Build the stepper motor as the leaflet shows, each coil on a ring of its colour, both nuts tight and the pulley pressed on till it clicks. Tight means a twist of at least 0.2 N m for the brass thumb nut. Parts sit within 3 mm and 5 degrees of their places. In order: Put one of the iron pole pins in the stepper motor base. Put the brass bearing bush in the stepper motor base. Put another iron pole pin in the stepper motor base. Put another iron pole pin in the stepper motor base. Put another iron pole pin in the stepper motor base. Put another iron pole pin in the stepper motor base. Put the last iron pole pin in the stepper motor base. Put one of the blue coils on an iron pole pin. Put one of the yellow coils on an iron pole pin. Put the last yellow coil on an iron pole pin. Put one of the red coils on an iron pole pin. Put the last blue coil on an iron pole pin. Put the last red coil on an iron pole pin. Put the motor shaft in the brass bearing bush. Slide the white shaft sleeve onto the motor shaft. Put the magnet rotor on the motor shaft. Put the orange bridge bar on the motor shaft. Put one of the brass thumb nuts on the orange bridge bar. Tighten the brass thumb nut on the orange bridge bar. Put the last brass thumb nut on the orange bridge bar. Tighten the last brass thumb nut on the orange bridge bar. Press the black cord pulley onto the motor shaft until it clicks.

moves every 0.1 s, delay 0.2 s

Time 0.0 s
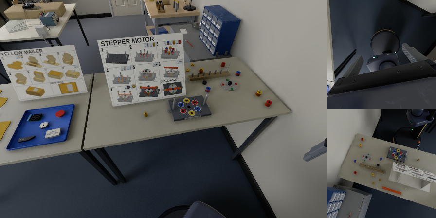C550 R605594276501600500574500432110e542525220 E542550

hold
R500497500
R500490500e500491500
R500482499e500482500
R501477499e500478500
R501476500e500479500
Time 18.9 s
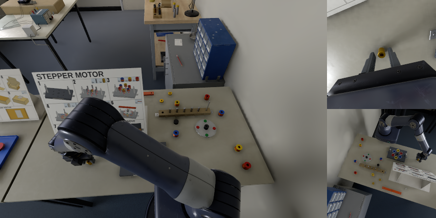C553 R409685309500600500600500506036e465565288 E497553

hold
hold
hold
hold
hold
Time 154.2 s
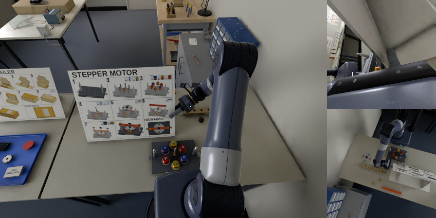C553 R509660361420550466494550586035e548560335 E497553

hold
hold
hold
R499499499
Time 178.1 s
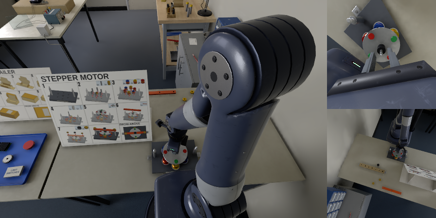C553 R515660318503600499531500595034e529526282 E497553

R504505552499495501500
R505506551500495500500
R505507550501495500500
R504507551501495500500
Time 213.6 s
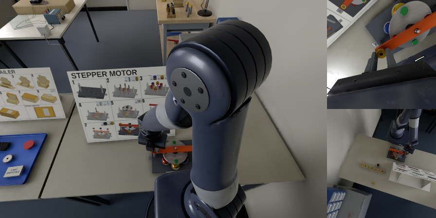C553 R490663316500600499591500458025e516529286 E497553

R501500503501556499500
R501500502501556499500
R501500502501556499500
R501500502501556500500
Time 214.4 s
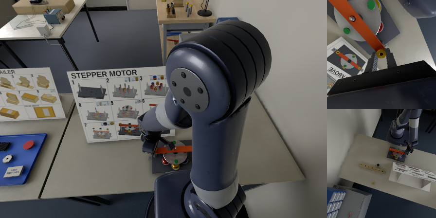C553 R490663316500600500451500413025e516529286 E497553

R501499500500502500500
hold
R500500500
hold
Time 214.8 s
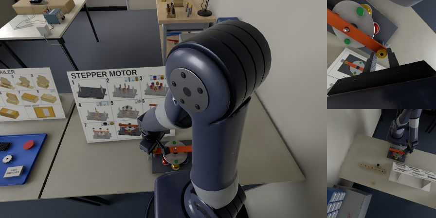C553 R490663316500600500442500418032e516529286 E497553

hold
hold
R501499500500477500500
R501499500500454501500
R501500500500445501500
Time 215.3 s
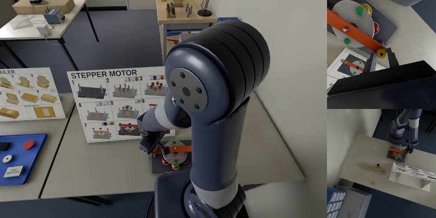C553 R490663316500600500446500416032e516529286 E497553

R501500499500445500500
R501500499500445500500
R501499500499446501500
R501499500499445501500
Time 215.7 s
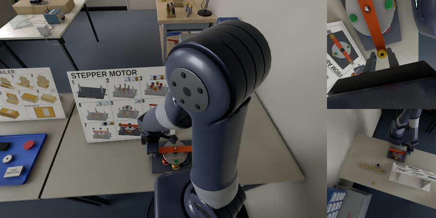C553 R490663316500600501525501403032e516529286 E497553

R501500500500445500500
R501500500500444500500
R500500500500444500500
R501500500500446501500
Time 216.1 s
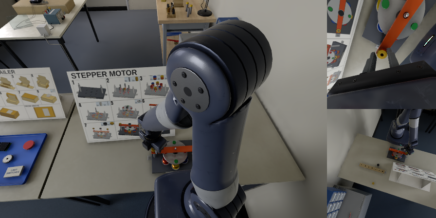C553 R490663316500600500588500453032e516529286 E497553

R501499499499445501500
R501499500499444500500
R501500500500445500500
R501500500500445500500
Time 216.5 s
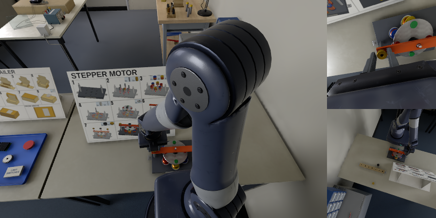C553 R490663316499600499594501534032e516529286 E497553

R501499500500445500500
R501500500500445501500
R501500499500445501500
R501500500500445500500
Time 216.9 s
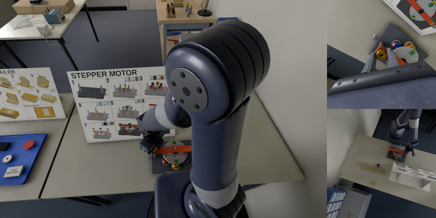C553 R490663316500600500538500593032e516529286 E497553

R501499500500444500500
R501499500499444500500
R501500500499445500500
R500500500500445500500
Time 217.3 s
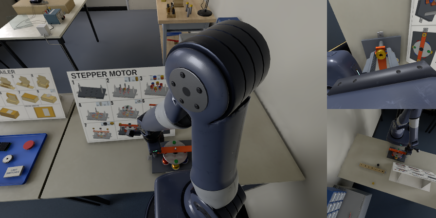C553 R490663316500600500457500590032e516529286 E497553

R500499500500445501500
R501499500500445501500
R502500500500445500500
R501500499500444500500
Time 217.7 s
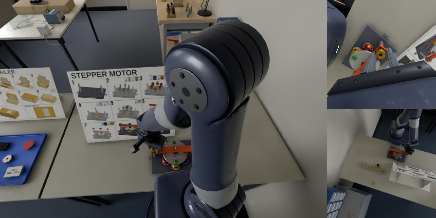C553 R490663316500600500404500530032e516529286 E497553

R500500499500449501500
R501500500500469501500
R501499500500488500500
R501499500
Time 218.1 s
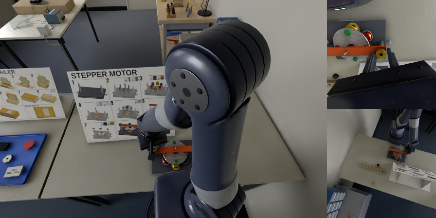C553 R490663316500600501411500455032e516529286 E497553

R501500500500500500488
R501500500
hold
hold
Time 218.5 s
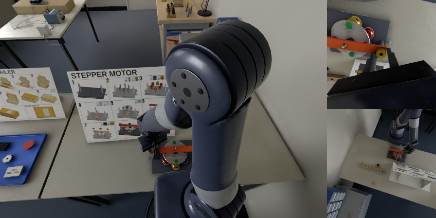C553 R490663316500600501413501451025e516529286 E497553

R501499500500504500500
R501499500500523500493
R501500500500544500500
R500500500500554500500
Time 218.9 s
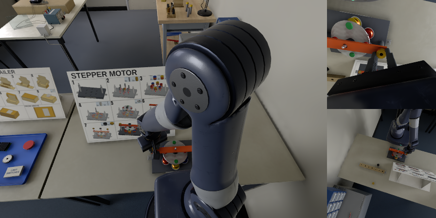C553 R490663316500600501410501457025e516529286 E497553

R500500500500556500500
R500500500500555500500
R500500500500555499500
R499500500500556499500
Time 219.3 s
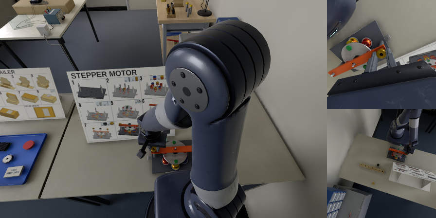C553 R490663316500600500406500534025e516529286 E497553

R499500500501556500500
R499500500501555500500
R498500500500555500500
R498500501500555500500
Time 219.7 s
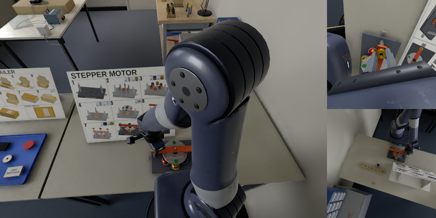C553 R490663316501600500463500593025e516529286 E497553

R498500501501556500500
R498500501501555500500
R498500502501556501500
R498500502501555501500
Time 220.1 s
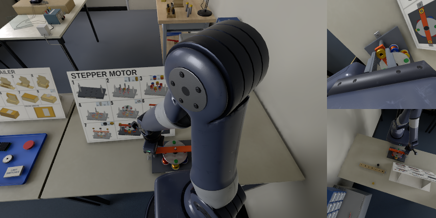C553 R490663316501600499543500590025e516529286 E497553

R498500502501555500500
R499500502501554500500
R499500502502556500500
R499500503502556500500
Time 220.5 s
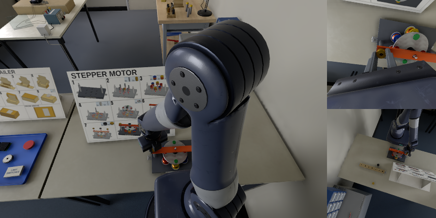C553 R490663316500600498596500530025e516529287 E497553

R500500503501555500500
R500500502501555500500
R500500502501554499500
R500500502501555499500
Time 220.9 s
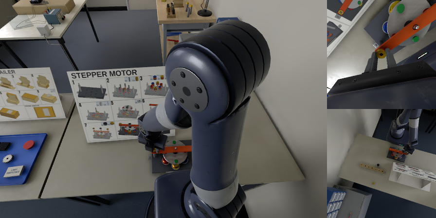C553 R490663316499600499585500448025e516529286 E497553

R501500502501556500500
R501500502501555500500
R501500502501555500500
R501500501501555500500
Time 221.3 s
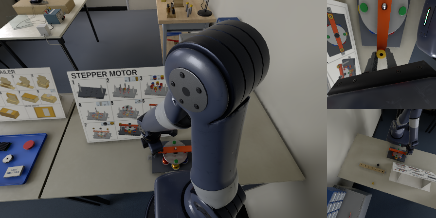C553 R490663316500600500519500402025e516529286 E497553

R501500501501553500510
R501499501501533499507
hold
R501500500500501500500
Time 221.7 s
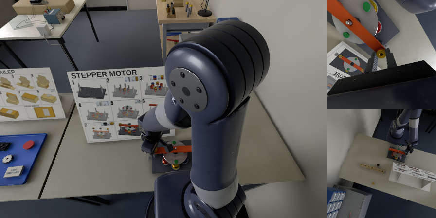C553 R490663316500600500446500416029e516529286 E497553

hold
hold
hold
R501499500500477500500
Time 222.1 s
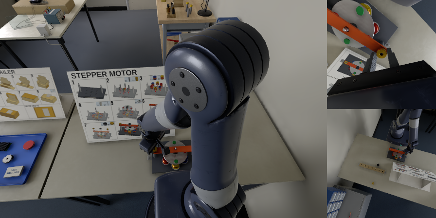C553 R490663316500600500443500418032e516529286 E497553

R501499500500454500500
R500500499500446501500
R500500499500444501500
R501500500500444500500
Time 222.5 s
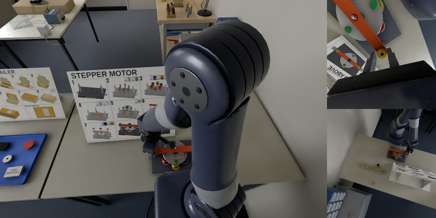C553 R490663316500600500493500400032e516529286 E497553

R501500500499444500500
R501500500499446500500
R501499500500445501500
R501499500500445501500
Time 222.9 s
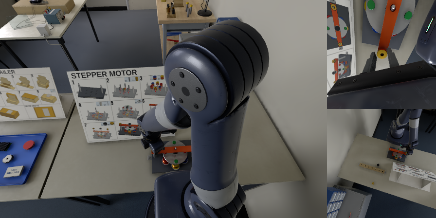C553 R490663316500600500570500428032e516529286 E497553

R501500500500445500500
R501500500499446500500
R501499499499445500500
R501499500500445500500
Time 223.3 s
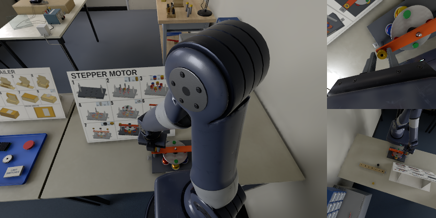C553 R490663316500600500600500503032e516529286 E497553

R501500500500445501500
R501500500500445501500
R501500500500445500500
R501499499500444500500
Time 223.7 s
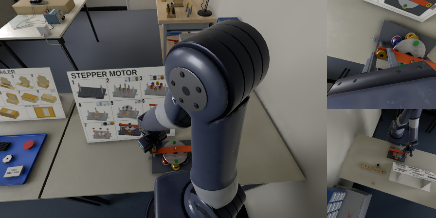C553 R490663316500600500565501576032e516529286 E497553

R501500499499445500500
R501500500500445500500
R500500501500445500500
R501499500500444500500
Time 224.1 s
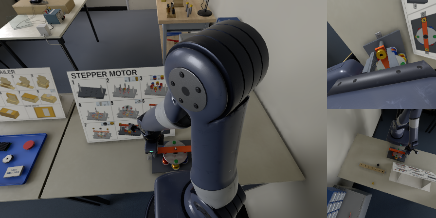C553 R490663316501600500488500599032e516529286 E497553

R501499500499444501500
R501499500499444501500
R501500500500445500500
R501500499500446500500
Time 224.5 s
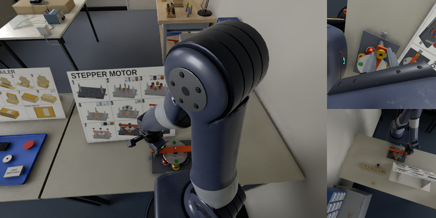C553 R490663316500600500417501556032e516529286 E497553

R501500499500444501500
R501500500500445501500
R501499500500448500500
R500499500500468500500
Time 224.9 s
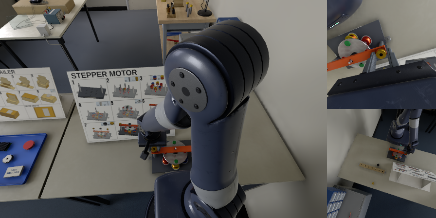C553 R490663316500600500403500477032e516529286 E497553

hold
R501500500
R501500500500500500488
hold
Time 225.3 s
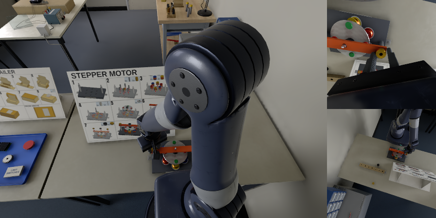C553 R490663316500600501413501451032e516529286 E497553

hold
hold
R501500500500504500500
R501500500500523500493
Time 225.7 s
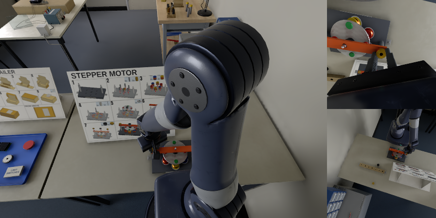C553 R490663316500600501413501451025e516529286 E497553

R501500500500544500500
R501500499500554500500
R500500499500555500500
R500500499500555500500
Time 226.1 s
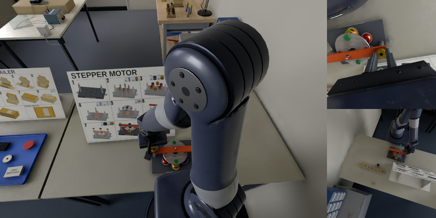C553 R490663316500600500400500504025e516529286 E497553

R499500499500556500500
R499500500500556499500
R499500500500555499500
R499500500501555500500
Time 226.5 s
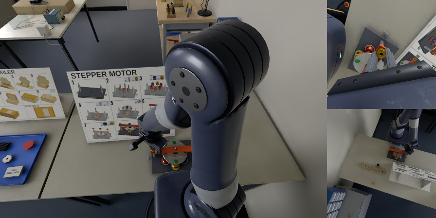C553 R490663316501600500435501576025e515529286 E497553

R498500500501556500500
R498500500501555500500
R498500501501555501500
R498500501501556501500
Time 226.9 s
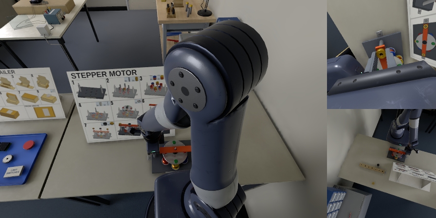C553 R490663316501600499512501599025e515529286 E497553

R498500502501556501500
R498500502501555500500
R498500502501555500500
R499500502501555500500
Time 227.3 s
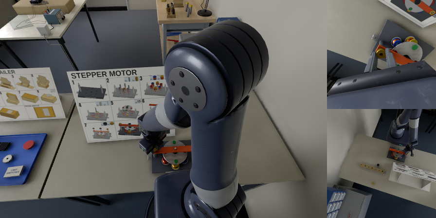C553 R490663316500600499582500557025e516529287 E497553

R499500503501556500500
R499500503502555500500
R499500503502554500500
R500500503501555500500
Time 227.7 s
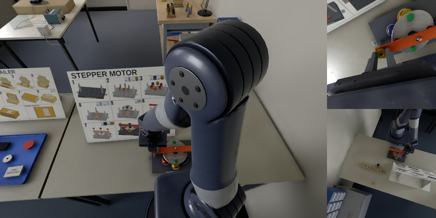C553 R490663316500600499597500477025e516529287 E497553

R500500503501555500500
R500500502501555499500
R501500502501555499500
R501500502501556500500
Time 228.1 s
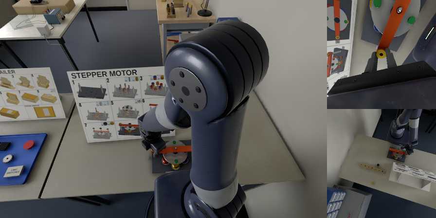C553 R490663316500600500549500413025e516529287 E497553

R501500502501556500500
R501500501501555500500
R501500501501551499510
R501500501501532499507
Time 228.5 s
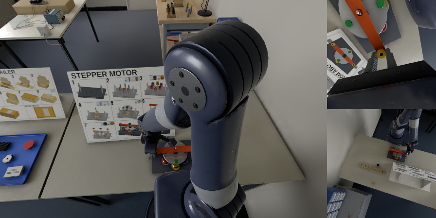C553 R490663316499600500468500405025e516529286 E497553

hold
hold
R501499500500500500500
hold
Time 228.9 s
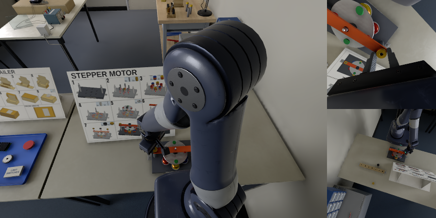C553 R490663316500600500442501418032e515529286 E497553

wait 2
R501500499500477501500
R501500499500454501500
R501499500500445500500
R501499500500444500500
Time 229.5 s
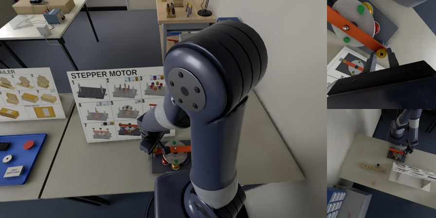C553 R490663316500600501463500407032e516529286 E497553

R501500500499444500500
R501500500499445500500
R500500500500445501500
R501499499500444501500
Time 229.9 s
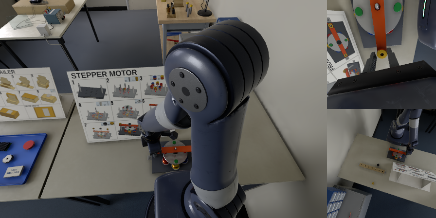C553 R490663316500600500544500410032e516529287 E497553

R501499499499445500500
R501500500499445500500
R501500500500445500500
R501500500500445501500
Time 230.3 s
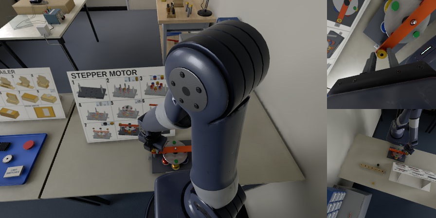C553 R490663316500600500596500473032e516529287 E497553

R501500500500445501500
R501500500500445500500
R501499500500444500500
R501499500499445500500
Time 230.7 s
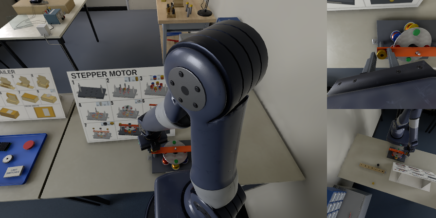C553 R490663316500600500585500552032e516529287 E497553

R501500500499445500500
R501500500500445500500
R501499500500445501500
R501499499500445501500
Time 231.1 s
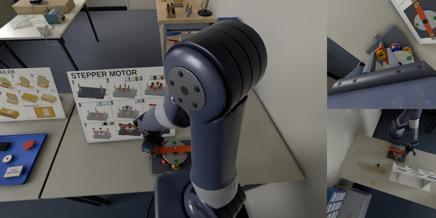C553 R490663316501600499518501598032e515530287 E497553

R501500500500444500500
R500500500500445500500
R500500500500445500500
R501499500500444501500
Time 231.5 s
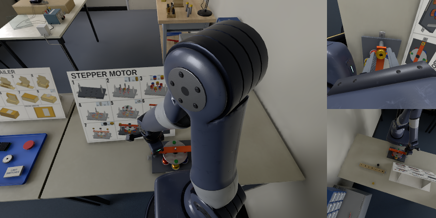C553 R490663316501600500440500580032e515529287 E497553

R501499500499444501500
R501500500499446500500
R501500500500446500500
R501500500500448501500
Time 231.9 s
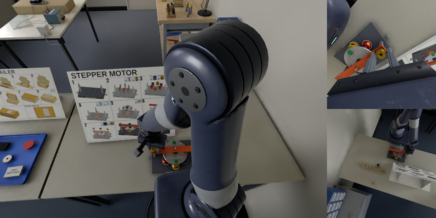C553 R490663316500600500400500509032e515529287 E497553

R501499499500467501500
R501500499500489500500
hold
R501500500500500500480
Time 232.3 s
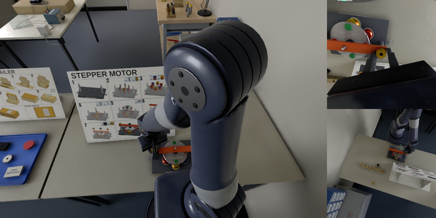C553 R490663316500600500413500451032e516529286 E497553

R501499500
hold
hold
R500499500500504500500
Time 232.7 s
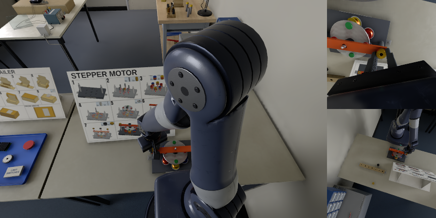C553 R490663316500600500413500451025e516529286 E497553

R501499500500522500500
R501499500500540500500
R500499500501549500500
R500499500501551500500
